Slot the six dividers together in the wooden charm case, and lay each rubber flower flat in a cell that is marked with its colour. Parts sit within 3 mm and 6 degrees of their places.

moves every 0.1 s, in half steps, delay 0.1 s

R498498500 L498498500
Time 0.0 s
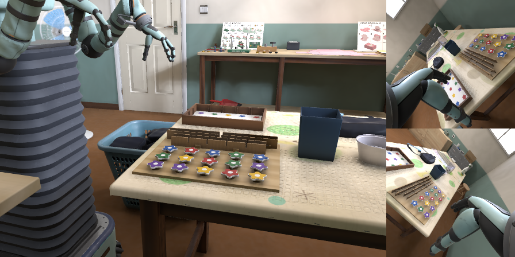C519 R443507442500600500596500472081t513490603i518589604m503589605e374517462 L472526527500600500404500528080t513510603i518411604m503410605e402519576

R498502500 L498502500e507502509
R498512500e495516472 L498512500e519508526
R498524500e495532454 L498524500e523520530
R498536500e495542456 L500536500e521534524
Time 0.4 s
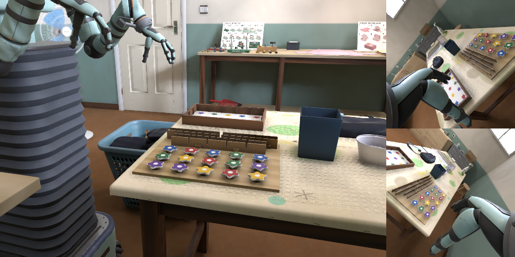C519 R443511442500600500596500472081t513490603i518589604m503589605e372521456 L472529527500600500404500528080t513510603i518411604m503410605e404521580

R500548498e493548454 L500546500e514540519
R500552500e489546453 L498550500e505544512
R498544500e496544464 L496544500e502544502
R496538500e503542475 L496538500500500502500e504546498
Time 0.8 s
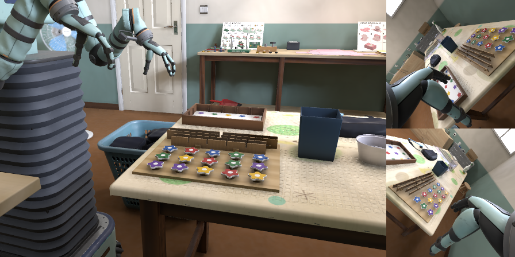C519 R443522442500600500596500472081t513490603i518589604m503589605e370531447 L472541527500600500404500528080t513510603i518411604m503410605e406531583

R496536500e506542477 L498536500e506546495
R498540500500500502500e503542472 L500540500e502546498
R500536500e508540477 L500536500e502546498
R500536500e505540475 L498536500e502546498
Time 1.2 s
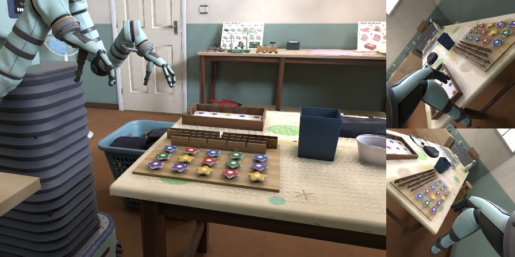C519 R443531442499600500596501472081t513490603i518589604m503589605e371540442 L472550527499600500404499528080t513510603i518411604m503410605e407541582

R498536500e503540474 L498536500e502546498
R496536500e503540474 L498536502e504546498
R498534500e506540479 L498534502e504546498
R498534502e508540481 L498532500e504546496
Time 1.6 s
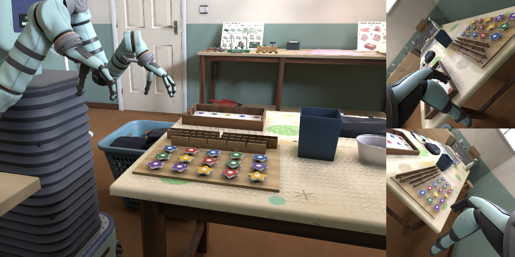C519 R443540442499600500596501472081t513490603i518589604m503589605e372549436 L472559527499600500404499528080t513510603i518411604m503410605e407551582

R498528500500500498500e512538477 L498530500500500498500e505546493
R498518500e523542493 L498520500e509548487
hold
L500496500
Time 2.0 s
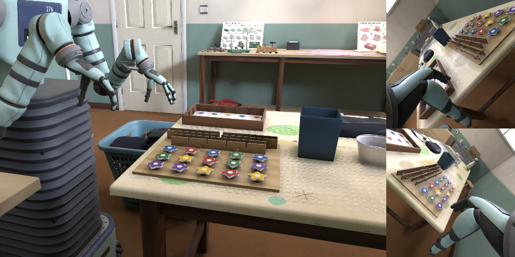C519 R443545442500600500596500472081t513490603i518589604m503589605e376557435 L472564527500600500404500528080t513510603i518411604m503410605e408560580

L498494500
R494498503
hold
hold
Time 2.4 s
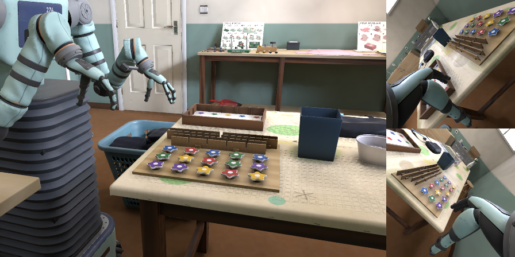C519 R443545442500600500596500472081t513490603i518589604m503589605e376557435 L472563527500600500404500528080t513510603i518411604m503410605e408560580

B506498494
B518494483
L502500498500500500500 B528491474
B528491473
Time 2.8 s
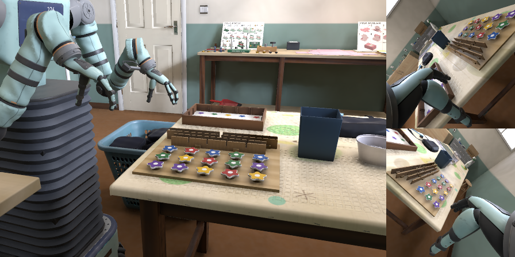C519 R445544435501600500595499468081t513490603i518589604m503589605e378557430 L478563518500600499405500532080t513510603i518411604m503410605e417559573

L503502495 B519494482
hold
hold
B501500499
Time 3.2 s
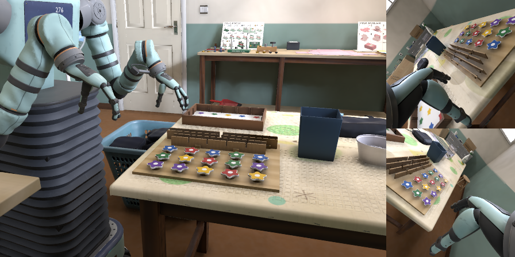C519 R447545428500600500594500465081t513490603i518589604m503589605e379557427 L482563511500600500406500535080t513510603i518411604m503410605e422560569

R500498502500500500500 B502499497
B503499497
B505499496
R498496500 B506498495
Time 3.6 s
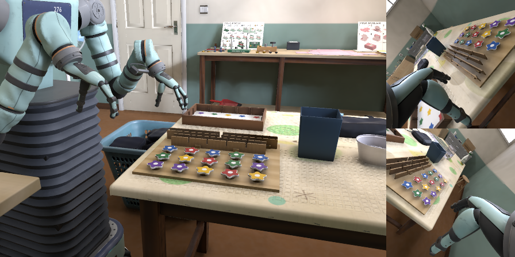C519 R448545427500600500593500464081t513490603i518589604m503589605e379557425 L484563508500600500407500536080t513510603i518411604m503410605e425560567

B506498495
B506498494
B507498493
B508497493
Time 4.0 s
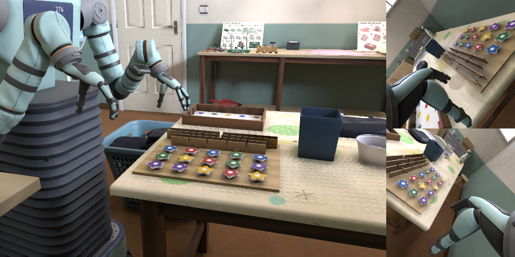C519 R448545424500600500593500462081t513490603i518589604m503589605e380557423 L486563505500600500408500538080t513510603i518411604m503410605e428560564

B508497492
B508497492
B509497491
B510497491
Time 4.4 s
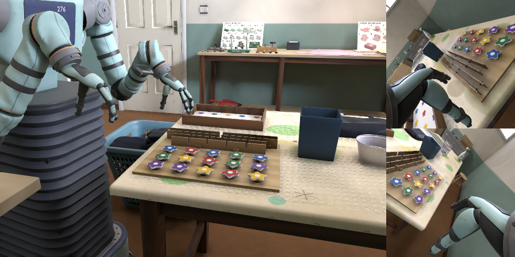C519 R449545419500600500592500460081t513490603i518589604m503589605e381557420 L489563499500600500409500540080t513510603i518411604m503410605e432560560

B510497491
B510497491
B510497490
B510497490
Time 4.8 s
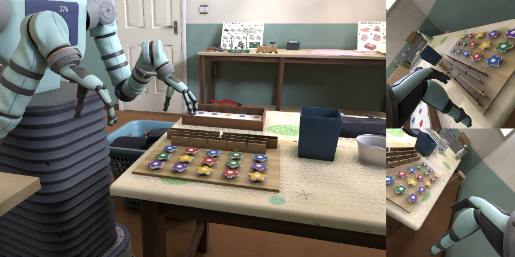C519 R450545413500600500590500457081t513490603i518589604m503589605e382557417 L492563493500600500410500543080t513510603i518411604m503410605e438560555

B510497491
B510497491
B510497491
B509497491
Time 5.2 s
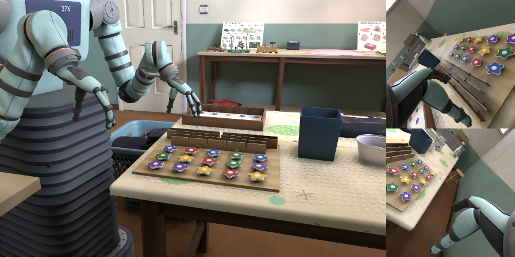C519 R451545408500600500589500455081t513490603i518589604m503589605e383557414 L495563486500600500411500546080t513510603i518411604m503410605e442560550

B509497491
B509497491
B508498492
B507498493
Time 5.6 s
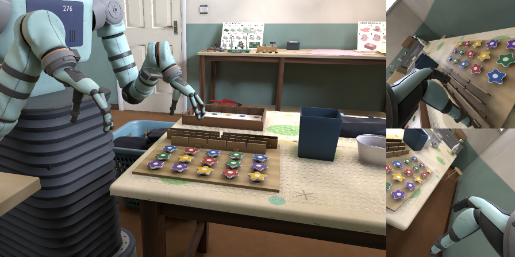C519 R451545403500600500588500452081t513490603i518589604m503589605e383557411 L498563480500600500412500548080t513510603i518411604m503410605e447560546

B507498494
B507498494
B506498494
B505498495
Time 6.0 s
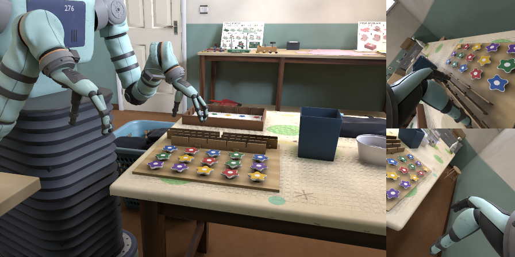C519 R452545400500600500587500451081t513490603i518589604m503589605e384557408 L500563476500600500413500550080t513510603i518411604m503410605e450560542

B504499496
B503499497
hold
B501500499
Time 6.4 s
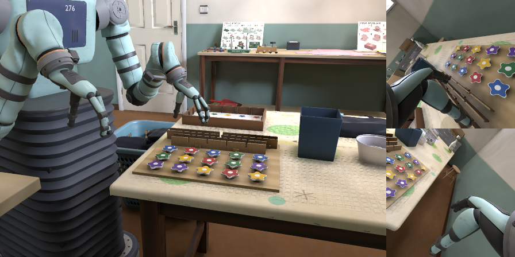C519 R452545398500600500586500450081t513490603i518589604m503589605e384557407 L500563474500600500414500550080t513510603i518411604m503410605e451560540

hold
hold
hold
hold
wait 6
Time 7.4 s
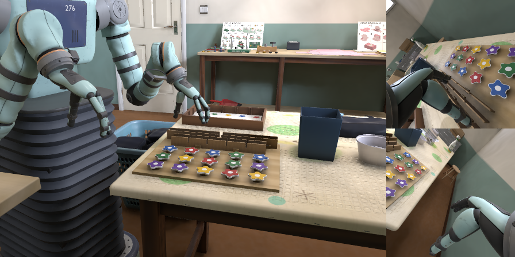C519 R452545398500600500586500450081t513490603i518589604m503589605e384557407 L500563474500600500414500550080t513510603i518411604m503410605e451560540

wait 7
B500500499
B505504490
B513509474
B520514459
B523517452
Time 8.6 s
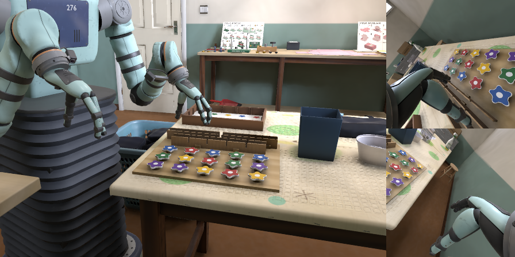C519 R450545394501600500583500444081t513490603i518589604m503589605e384557408 L504563466500600500418500557080t513510603i518411604m503410605e461560536

B521515456
B514510470
B506504488
hold
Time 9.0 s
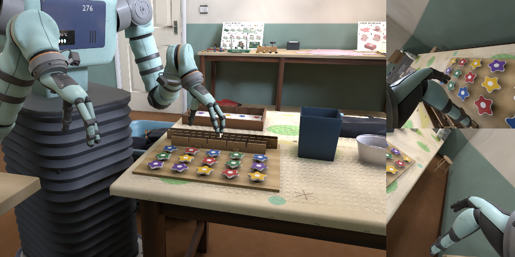C519 R450545389500600500577500436081t513490603i518589604m503589605e384557410 L510564455499600500423500564080t513510603i518411604m503410605e472560529

hold
hold
hold
L504500502500508500500t500497501i500503501m500504500
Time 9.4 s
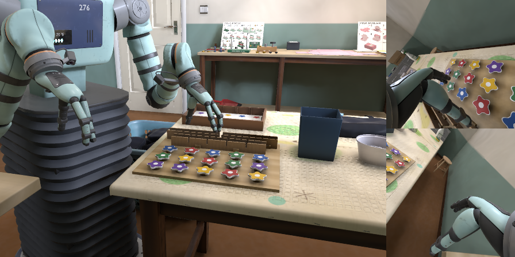C519 R449545389500600500577500436081t513490603i518589604m503589605e384557409 L509563455500600500423500564080t513510603i518411604m503410605e472560529

L502498508500516500500t500491501i500509501m500509500
L505496509500522500500t500488501i500511501m500512500
L508498509500528500500t500488500i500512500m500512500
L509500508500530500500t500489500i500511500m500512500
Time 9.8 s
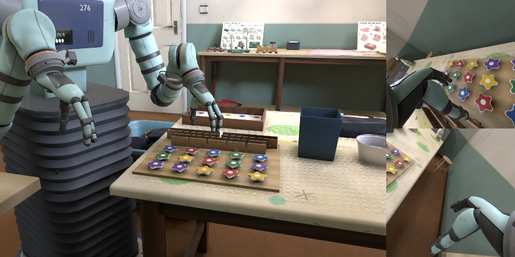C519 R449545389501600500577500436081t513490603i518589604m503589605e384557409 L511563457500600500435500576063t513498605i518423606m503423605e477558535

L509500508498530501500t500489500i500511500m500512500
L509500511498530501500t500487500i500511500m500512500
L507500512500530500500t500488500i500511500m500512500
L509500511500528500500t500490500i500513500m500512500
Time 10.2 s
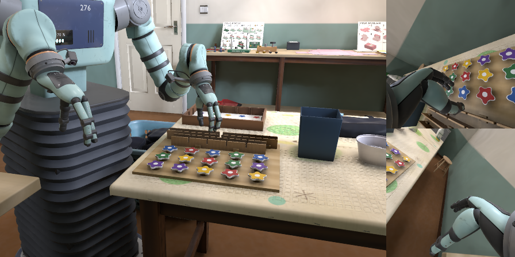C519 R449545389500600500577500436081t513490603i518589604m503589605e384557409 L513564459500600500454500589034t513484605i518437606m503438605e483555541

L509500508498530501500t500490500i500506500m500505500
L509500508500530500500t500496500i500506500m500505500
L509498508500530500500t500496500
L509498508500530500500t501493498i500508498m500504499
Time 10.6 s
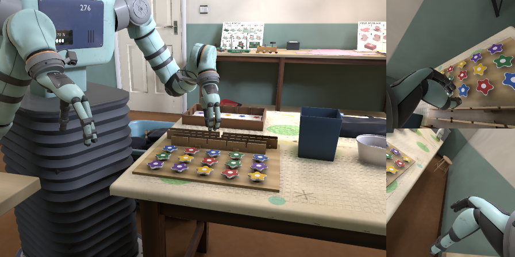C519 R449545389500600500577500436081t513490603i518589604m503589605e384557409 L515565461500600500476500597018t513477605i518446606m503446606e488551546

L508498509500530500500t500498500i500501500m500502500
L508500509498530501500i500499500
L508500509500528500500
L508500509500528500500
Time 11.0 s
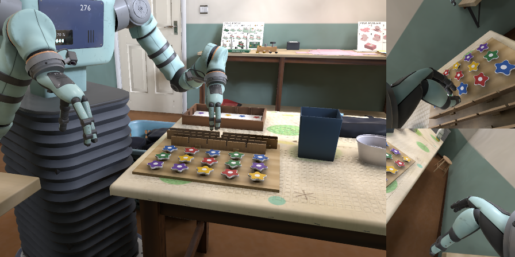C519 R449545389500600500577500436081t513490603i518589604m503589605e384557409 L517565463500600500498500600014t513474605i518448605m503448605e492547549

L509500511500530500500
L509498508500530500500e516490496
L508498509500528500500
L506498506500522500500
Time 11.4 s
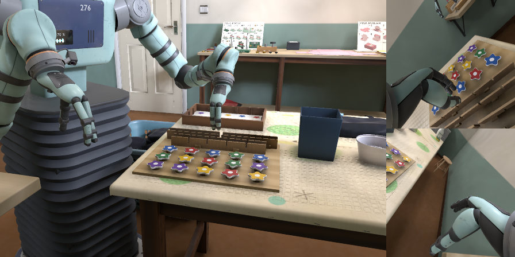C519 R449545389500600500577500436081t513490603i518589604m503589605e384557409 L519566465500600500521500598014t513475605i518447605m503448605e496545549

L505498504500514500500
L502498503500506500500
hold
hold
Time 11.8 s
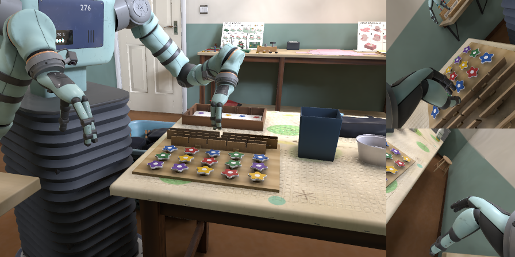C519 R449545389500600500577500436081t513490603i518589604m503589605e384557409 L520566465499600500527500596014t513475605i518447605m503448605e497544549

hold
hold
L496496500
L496494500
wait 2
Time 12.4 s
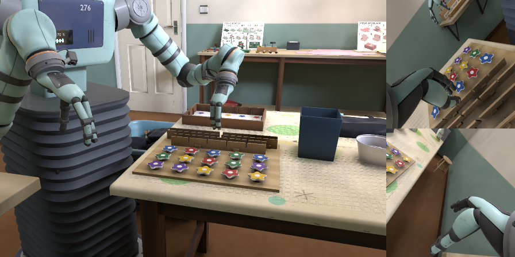C519 R449545389500600500577500436081t513490603i518589604m503589605e384557409 L520566465500600500527500596014t513475605i518447605m503448605e497544549

hold
L497504499t500496499i500502499m500501499
L497510499t500491498i500505499m500503499
L496516498t500496499i500501500m500501500
L496518498t501493498i500504499m500503499
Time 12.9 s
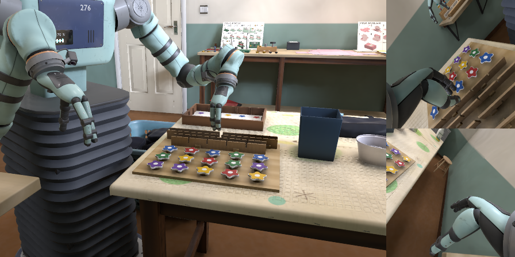C519 R449545389500600500577500436081t513490603i518589604m503589605e384557409 L520567465500600500527500596007t513469604i518450605m504449605e496545548

L496518498t500503501i500499501m500500501
L496518498
L496514498500498500500
L497508499
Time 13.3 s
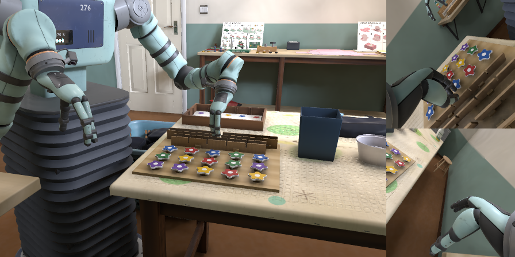C519 R449545389500600500577500436081t513490603i518589604m503589605e384557409 L519572464499600500527501596008t513470604i518450606m503450606e494546548

hold
hold
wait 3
L498500501
L498506501
